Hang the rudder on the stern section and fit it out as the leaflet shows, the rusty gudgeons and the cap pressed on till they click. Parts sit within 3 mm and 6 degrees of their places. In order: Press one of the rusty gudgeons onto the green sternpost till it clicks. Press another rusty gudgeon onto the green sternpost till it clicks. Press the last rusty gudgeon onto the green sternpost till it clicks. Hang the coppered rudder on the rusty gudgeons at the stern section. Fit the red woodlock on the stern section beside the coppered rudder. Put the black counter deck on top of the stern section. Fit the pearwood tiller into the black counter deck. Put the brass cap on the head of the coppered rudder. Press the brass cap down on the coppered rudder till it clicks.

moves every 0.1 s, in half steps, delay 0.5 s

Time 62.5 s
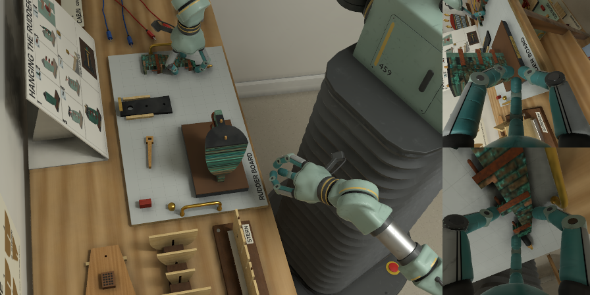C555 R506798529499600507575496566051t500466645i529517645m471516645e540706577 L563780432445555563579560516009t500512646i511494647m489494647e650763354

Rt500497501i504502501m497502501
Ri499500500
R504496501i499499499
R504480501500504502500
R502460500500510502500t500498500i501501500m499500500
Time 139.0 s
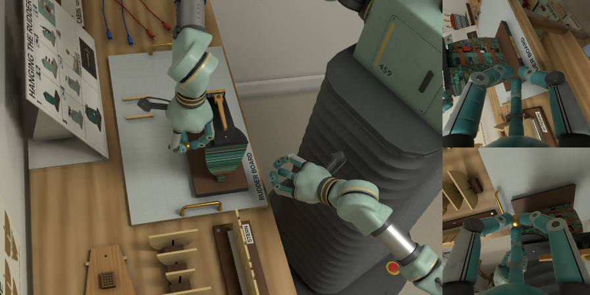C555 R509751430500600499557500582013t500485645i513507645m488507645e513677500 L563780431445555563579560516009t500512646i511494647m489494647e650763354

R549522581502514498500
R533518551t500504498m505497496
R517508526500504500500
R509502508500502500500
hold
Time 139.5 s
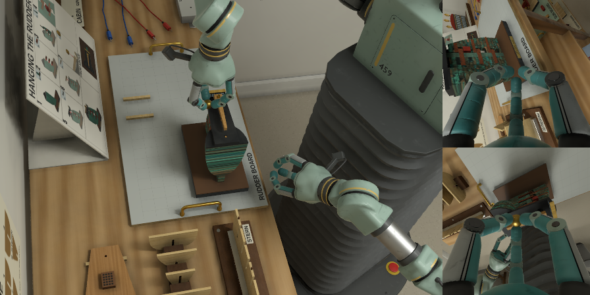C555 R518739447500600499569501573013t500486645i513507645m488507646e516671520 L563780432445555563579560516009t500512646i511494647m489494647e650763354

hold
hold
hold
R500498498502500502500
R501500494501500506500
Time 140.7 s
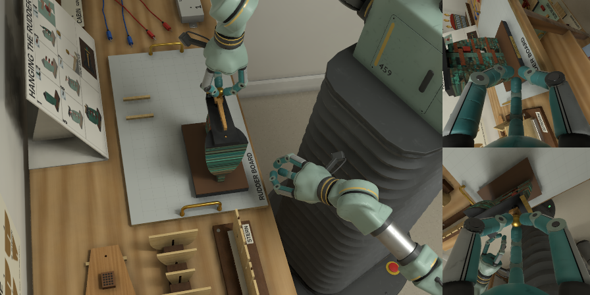C555 R525743459498600500574501567013t500486645i513507645m488507645e516674528 L563780432445555563579560516009t500512646i511494647m489494647e650763354

hold
hold
Ri496496497m505498498
hold
hold
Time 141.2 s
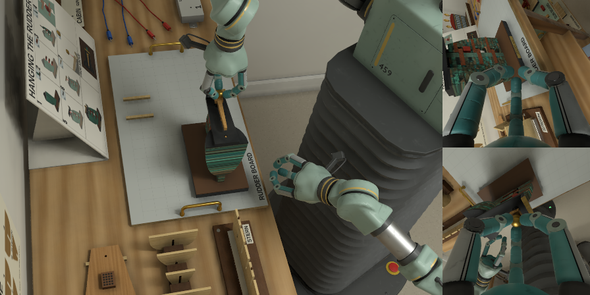C555 R525744459498600500574502567013t500486645i512508645m487507645e516674528 L563780432445555563579560516009t500512646i511494647m489494647e650763354

Rt500502499i497499499m503499499
Rt500499500i499500500m500499500
Rt500498500i501501500m498500500
Rt500498500i502501500m498501500
hold
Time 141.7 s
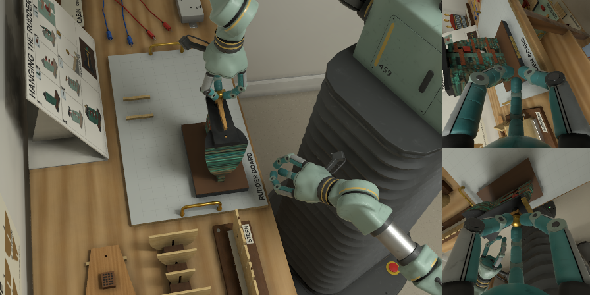C555 R525745459498600500574502567013t500486645i512507645m487508645e516674528 L563780432445555563579560516009t500512646i511494647m489494647e650763354

Rt500498500m498501500
Rt500497501i502501501m498501501
Ri502501501m498501501
Rt500498501i503501501m498501501
Ri502501501
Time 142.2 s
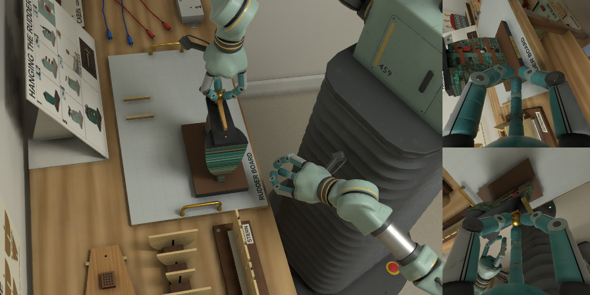C555 R525745459498600500574502567016t500484645i514508645m486508645e516674528 L563780432445555563579560516009t500512646i511494647m489494647e650763354

hold
Rm499501500
R502494500
R504476503498500500500
R502458509494502499500t500499500i501501500
R500460522486506497500m499500500
R498476542476510495500t500497500i502501500m498501500
R492502570459514490500
R490524592444520485500t500497500i503501500m498502500
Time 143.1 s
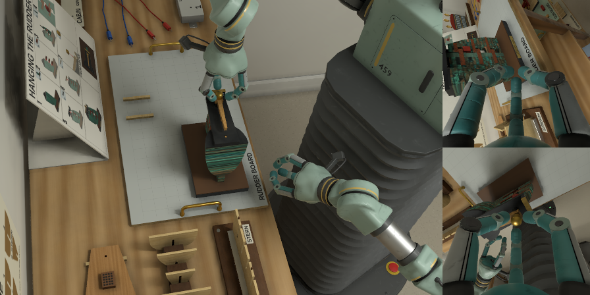C555 R525745459498600500574502567024t500480646i517510646m482510646e516674528 L563780432445555563579560516009t500512646i511494647m489494647e650763354

R488546602433524478500i502501500m498501500
R491562598425526475500t500498500i502501500m498501500
R494578582422526470500
R495592566421526468500i501501500
R495594544427522467500e607572576
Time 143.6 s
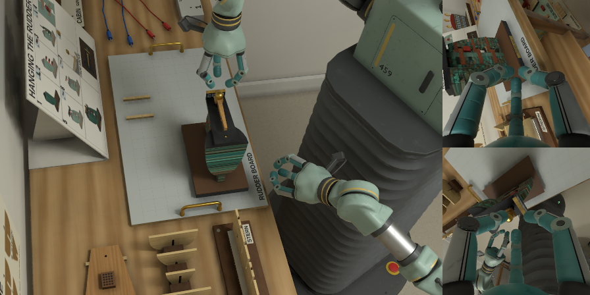C555 R524740466501599484578509561029t500477647i519511646m481511646e520678542 L563780431445555563579560516009t500512646i511494647m489494647e650763354

R495590525436520471500
R496586511444516473500
R499576504454514477500
R502562498461510480500
R503552495469508484500
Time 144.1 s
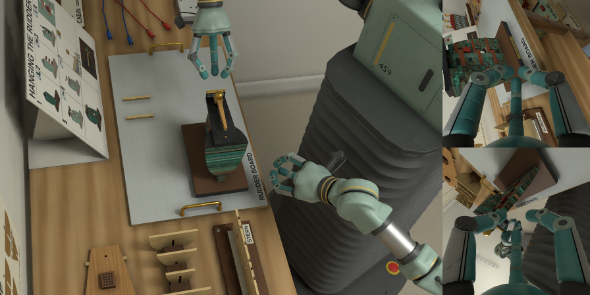C555 R522755482514575435590517539034t500475647i522513646m478512646e545705581 L563780432445555563579560516009t500512646i511494647m489494647e650763354

R504548493473506484500
R503546486476506487500
R502538472480506490500
R503528464483506495500e438506441
R504514470e463512462
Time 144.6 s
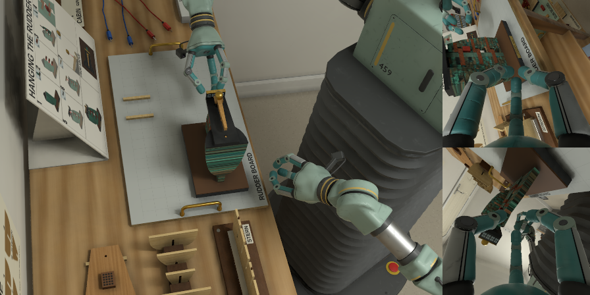C555 R522770483518543412596511525034t500475647i522513647m478512646e551712585 L563780432445555563579560516009t500512646i511494647m489494647e650763354

R505504483494502499500
hold
hold
hold
hold
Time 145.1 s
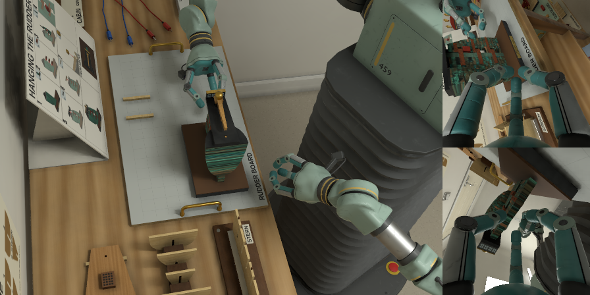C555 R522779479518528406598506521034t500475647i522513647m478512646e536707573 L563780432445555563579560516009t500512646i511494647m489494647e650763354

hold
hold
R502496498
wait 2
R507500477502500500500
R511502457502502502500
R514506442e474516468
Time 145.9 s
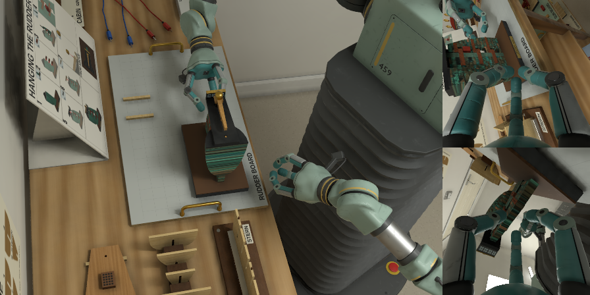C555 R523779477518526405598506520034t500475647i522513647m478512646e535709571 L563780432445555563579560516009t500512646i511494647m489494647e650763354

R514506442e477520471
R511504455e484520478
R507502473e492516488
hold
hold
R502496498
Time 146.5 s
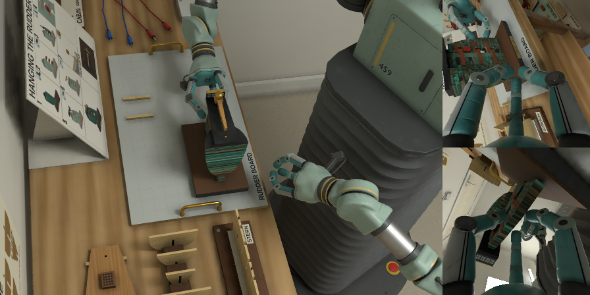C555 R524780471517527405598506519034t500475647i522513647m478512646e532709568 L563780432445555563579560516009t500512646i511494647m489494647e650763354

hold
hold
Rt500505500i493496500m504498500
Ri492495500
Rt500505500i496497500m504498500
Rt500505500i496498500m504498500
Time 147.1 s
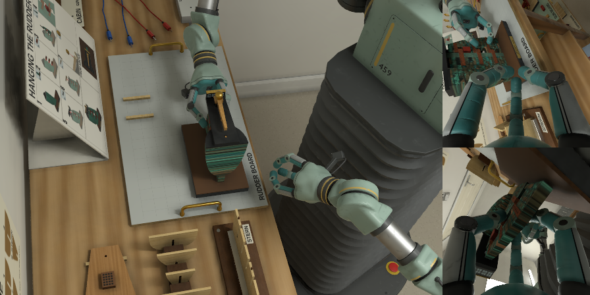C555 R525781466517527405598506519034t500475647i522513647m478512646e531712566 L563780432445555563579560516009t500512646i511494647m489494647e650763354

Rt500505500m504498500
Rt500501500i499499500m501500500
Rt500503498i495496497m503498498
Rt500504498m504498498
Rt500506498i494495497m505497498
hold
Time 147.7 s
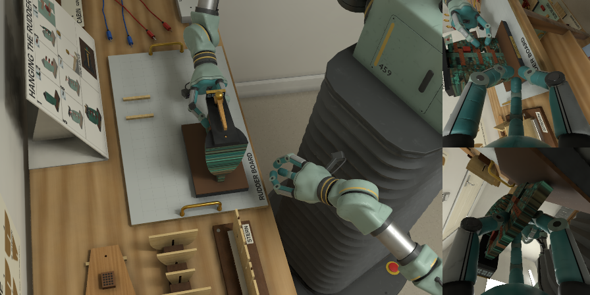C555 R525781466517527405598506519022t500481647i515510647m483510647e531712566 L563780432445555563579560516009t500512646i511494647m489494647e650763354

Rm502498499
Rm501498500
Ri498496499
hold
Rt500507497i497494498m502497498 L502494502498500500500i499500500m501500500
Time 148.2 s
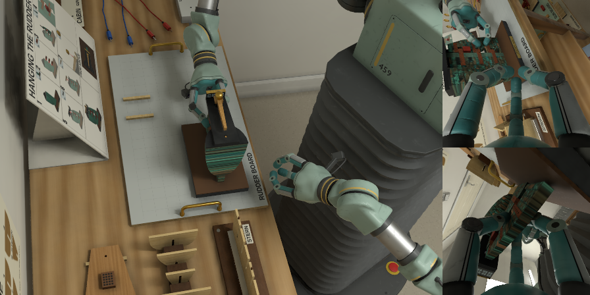C555 R525781466517527405598506519016t500482647i512509646m487508645e531712566 L563780432445555563579560516009t500512646i511494647m489494647e650763354

R505496497500506500500t500512495i491491494m507493495 L495476524495498493500e452478497
R507494495500512500500t500516492i486488490m513490491 L488452549489496485500e402462501
R509494496t500518490i485487489m514490490 L478428571482494478500t500496498i494504497m506504497
Rt500519490i490488492m511490492 L469412586475490471500t500497500i498501500m502501500
R505496497500502500500t500518491i492488493m509489493 L460404590472488466500t500496498i495503497m505503497
Ri492487493 L454398587469486463500t500499501i499500501m501500501
L448398579465486462500t500497501i498502501m502502501
Ri493487493m508488493 L441396570463486462500e329326611
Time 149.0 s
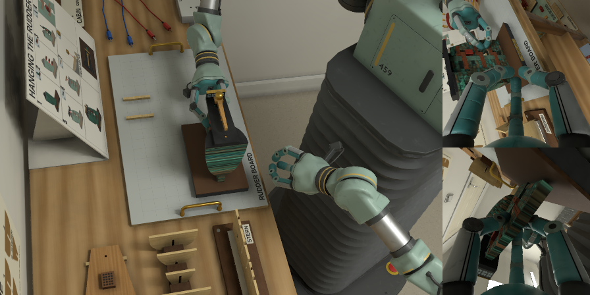C555 R525781466513527405599506515009t500482647i506507643m492507643e531712567 L561776436448560561581556515007t500512646i510494646m490494646e644760353

L430396555463486462500t500495500i496502500m504502500e365328616
L420396541464484464500t500494497i492504496m508504496
Rt500519490i494486493m507487493 L411402527466484467500t500487493i484509490m516509490
L405412514469486471500t500481489i477514483m523514483
L415436506474488476500t500482489i477514482m523514482
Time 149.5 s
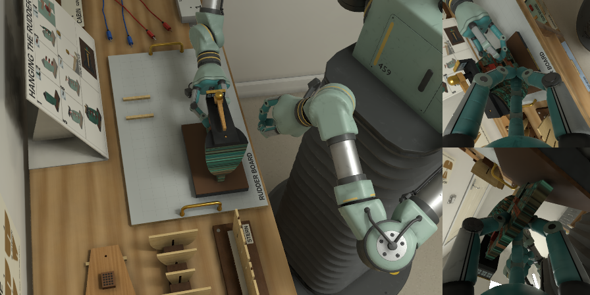C555 R525781466512527404599506514008t500483646i505507643m493507643e532712567 L552759452459580544591540513001t500509646i507496647m493496647e602737365

L428462502481490484500t500482489
Ri495486494m506487494 L453496499488494489500
L474520499493496495500
L490524498
Rt500520489i496485494m505487494
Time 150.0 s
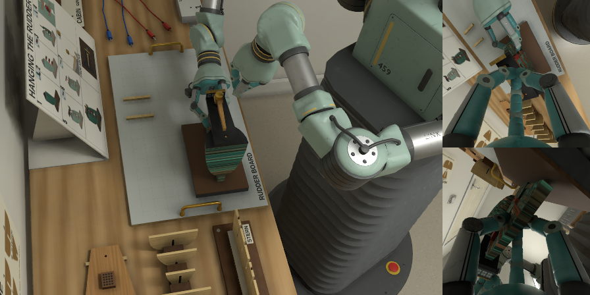C555 R525781466512527404599506514008t500482647i505507643m493506643e532712567 L535740459479596518597518515000t500506647i506497647m494497647e580702389

R504496499 L502504498
hold
Ri497485494m504486494
hold
L504500499
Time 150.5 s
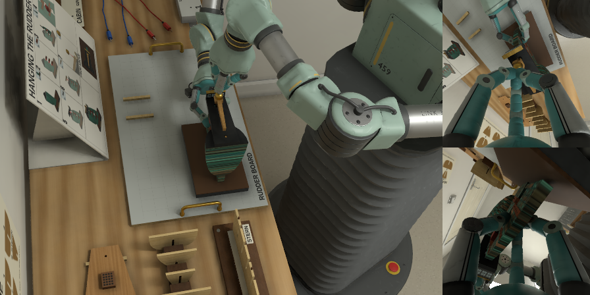C555 R525781466512527404599506514008t500482647i506507643m493506643e532712567 L525739459488599508598511518000t500506647i505497647m495497647e577694400

Ri498485495m503486495 L505502497
L505506497
L507508497500500502500e497516504
L507508497
hold
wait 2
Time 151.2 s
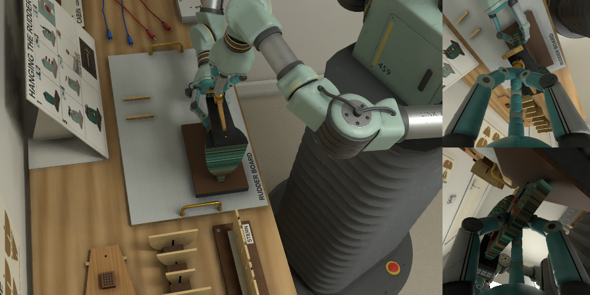C555 R525781466512527404599506514008t500482647i506506644m493506643e532712567 L525740459487599508598511518000t500506647i505497647m495497647e577694400

L502498500
L502500500
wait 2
Rt500522488i499486495 Lt500484490i479512484m521512484
Lt500488493i484510489m516509489
Lt500492496i489507494m511506494
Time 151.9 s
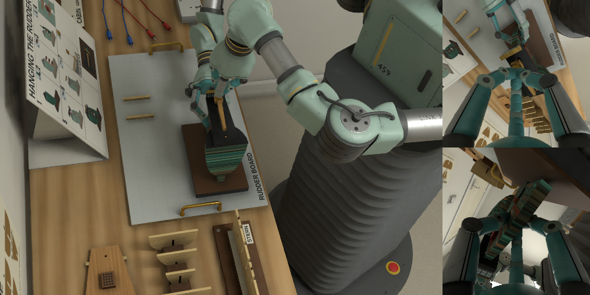C555 R525781466512527404599506514008t500482647i506506644m492506643e532713568 L525742459486599508598512518000t500506647i505497647m495497647e577697399

Lt500494497i492505495m508505495
Li491505495
L504498499m509505495
L504500499
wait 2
R503494496 L504500499
L504502499
hold
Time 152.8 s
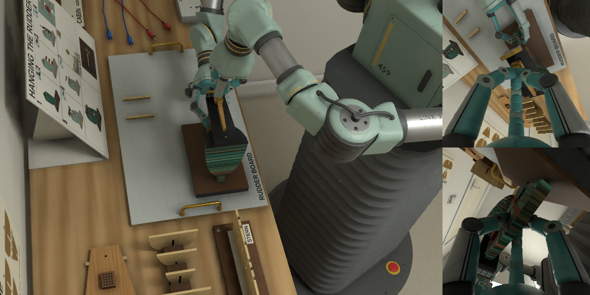C555 R525781466512527404599506514008t500482647i506506644m493506643e532713568 L525742459486599508598512518000t500507647i506496648m494496647e577697400

hold
R503492496 L504502501
L504504501
hold
hold
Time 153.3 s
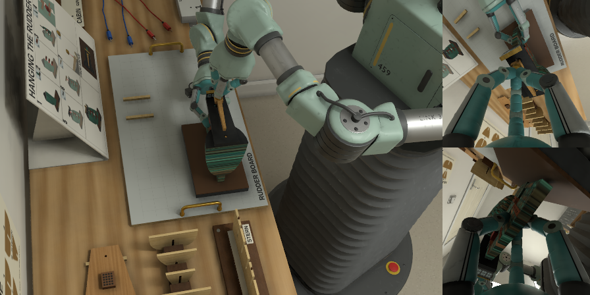C555 R525781466512527404599506514008t500482647i506506644m493506643e532713568 L525742459486599508598512518000t500507647i506496648m494496647e577697399

R503490496 L504504501
R503488496 L504504501
hold
hold
Rm501487495
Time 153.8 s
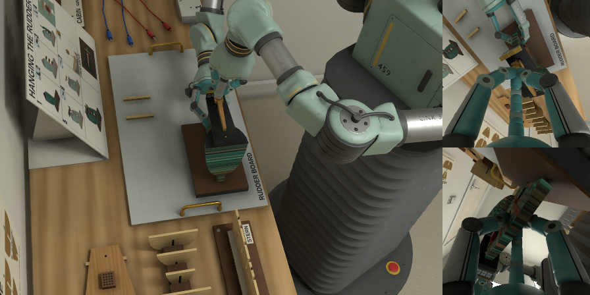C555 R525781466512527405599506514008t500482647i506506644m493506643e532713568 L525742459486599508598512518000t500507647i506496648m494496647e577697399

hold
hold
R505488497 L504506499
L504508499
R503488495
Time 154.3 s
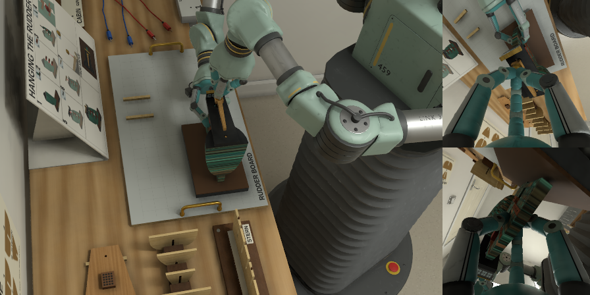C555 R525781466512528405599506514008t500482647i507506644m493506643e532712568 L525743459486599508598512518000t500507647i506496647m494496647e577697399

R503488495
L504508501
hold
hold
R503490496 L504506501
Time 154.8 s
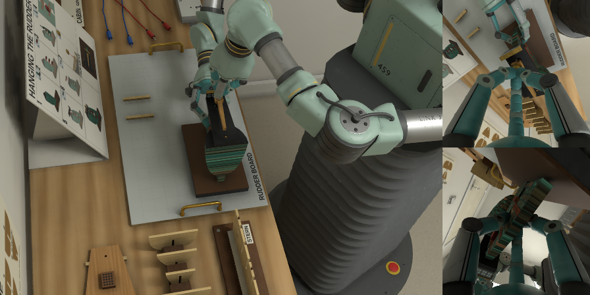C555 R525780466512528405599506514008t500482647i507506644m493506643e532712568 L525743459486599508598512518000t500507647i506496648m494496647e577697399

R503492496 L504502501
R503494496 L506500501
R503496496 L506498501
R503498496 L504496501
R505500497500500502500 L504488499
L507466495
L512440490
L524428472t500492496i489506494m511506494
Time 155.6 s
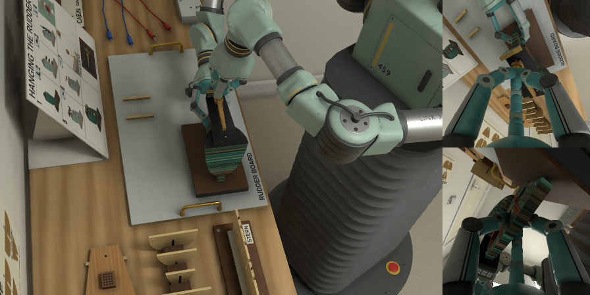C555 R525780466512527405599506514009t500482647i507506644m493506643e532712568 L525743459486599508598512518000t500507647i506496648m494496647e577697399

L536430454t500491496i488507493m512507493e514460462
Re500506498 L547442438t500490495i487508492m513508492
L550454434t500489494i486508491m514508491
L538470451t500488494i485509490m515509490
Lt500488493i484509489m516509489
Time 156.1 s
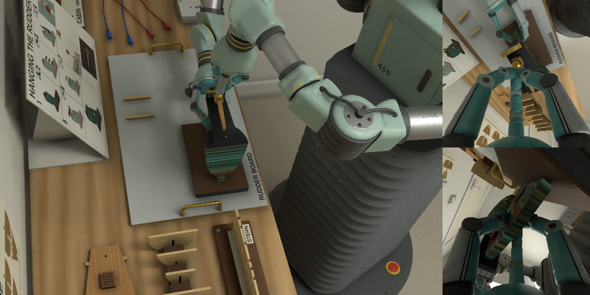C555 R525781466511527404599506513008t500482647i507506644m493506643e532713568 L526737458486599508598512518000t500507647i506496648m494496647e577694399

Lt500487492i483510488m517510488
Lt500486492i482511488m518511488
Li481511487m519511487
Lt500485491i480512486m520512486
R503498496500498500500 Lt500484491i479512485m521512485
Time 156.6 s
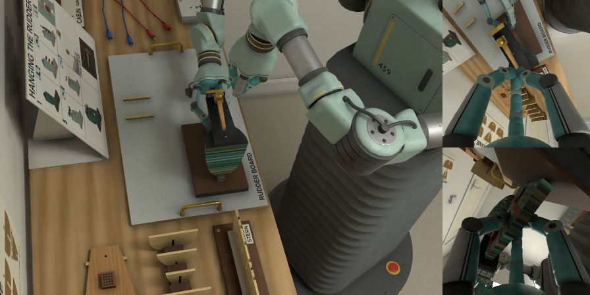C555 R525781466511527404599506513008t500482647i507506644m493506643e532713568 L534727448486599508598512518000t500506647i506496647m494496647e582687387

R503500496500496500500 Lt500483490i478513484m522513484
R503500496502494500500 Li478513483m522513483
Lt500482489i477513482m523513482
L504498499
hold
Lm523513483
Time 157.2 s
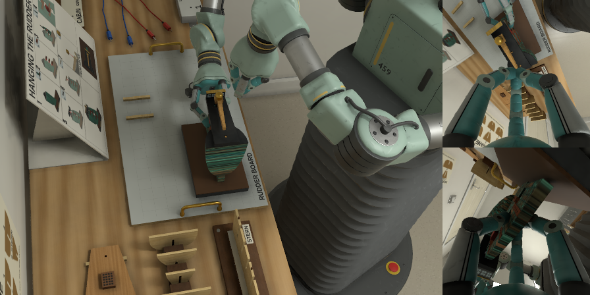C555 R525781466511527404599506514008t500482647i507506644m493506643e532713568 L534727447486599508598512518000t500506647i505497647m494497647e582687386

hold
R502496498500500500500
hold
hold
hold
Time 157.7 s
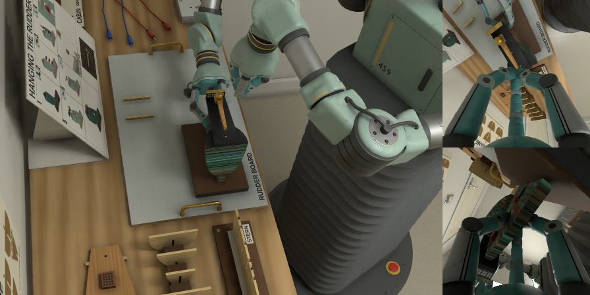C555 R525781466514527405599506516008t500482647i507506644m493506643e532713568 L534727447486599508598512518000t500506647i505497647m495497647e582687386

R504498499t500519490i497488496m501489497
Rt500508497i499495499m501496499
Rt500499500i501500500m499500500
Rt500498500i502501500m498501500
Rt500498500i503502500m497502500
Rt500497499i504502500m496502500
Rt500493499i511505501m490505502
Ri511505502m489505503
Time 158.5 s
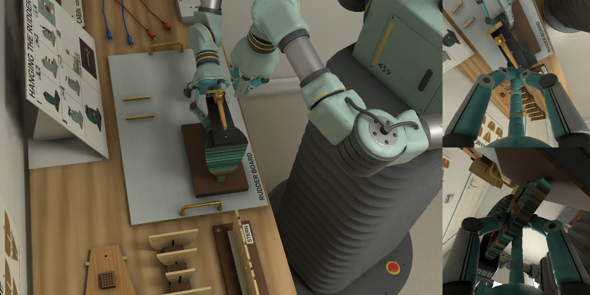C555 R525781466514527405599506516009t500482647i507506644m493506643e532713568 L534727447486599508598512518000t500506647i505497647m495497647e582687386

Rt500498500i510504502m491504503
R502498500m494502502
Ri503501501
hold
Rm499501500
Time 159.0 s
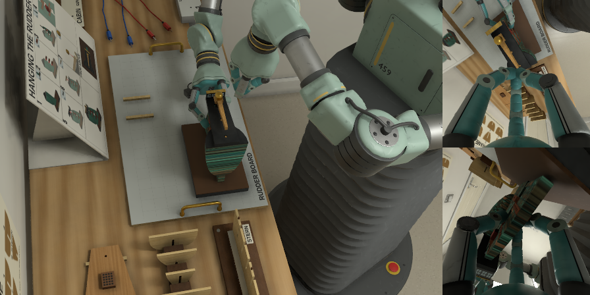C555 R525780465514527405599506516021t500476646i512509644m488509644e532713568 L534727447486599508598512518000t500506647i505497647m495497647e582687387

hold
Ri501500500
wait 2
R501494516t500499500i501500500m499500500
R497492534
R493486556
R488476569
R486458583
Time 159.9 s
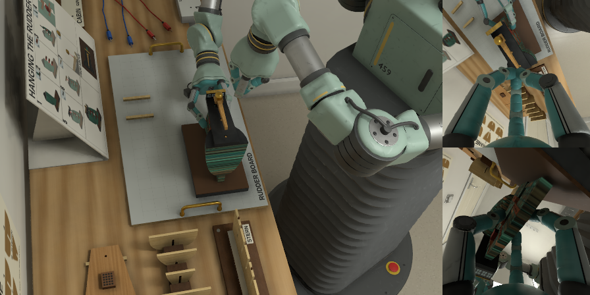C555 R525781466514527405599506516037t500474646i523513646m477513647e532713568 L534727447486599508598512518000t500506647i505497647m495497647e582687387

R484442593
R484434591
R486438579
R491456553
hold
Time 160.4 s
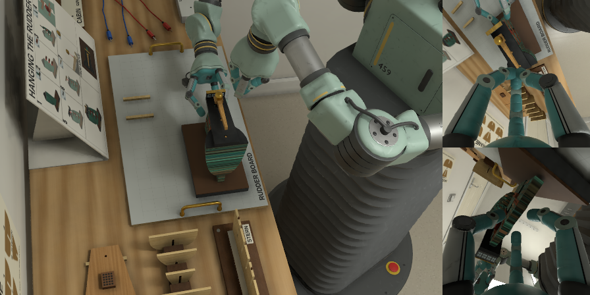C555 R523778475514527405599506516038t500473646i524513646m477513647e536711572 L534727447486599508598512518000t500506647i505497647m495497647e582687387

hold
hold
hold
hold
hold
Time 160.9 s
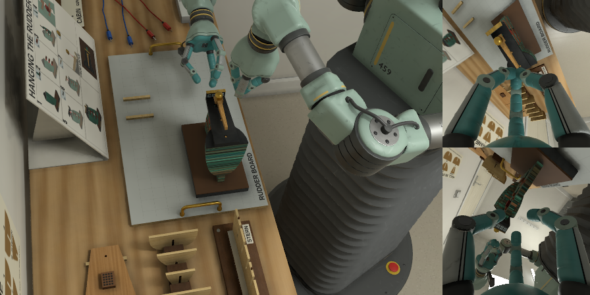C555 R520767491514527405599506516038t500473646i524513646m477513647e550705584 L535727447486599508598512518000t500506647i505497647m495497647e582687386

hold
hold
hold
hold
hold
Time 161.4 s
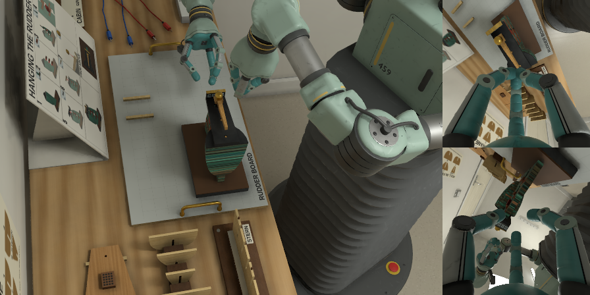C555 R520767491514527405599506516038t500473646i524513646m477513647e551705585 L534727447486599508598512518000t500506647i505497647m495497647e582687386

hold
hold
hold
hold
hold
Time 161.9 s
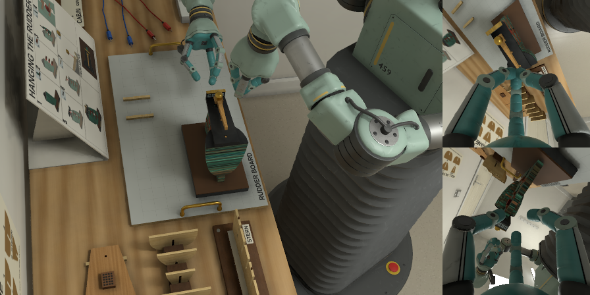C555 R520767491514527405599506516038t500473646i524513646m477513647e551705585 L534727447486599508598512518000t500506647i505497647m495497647e582687386

done
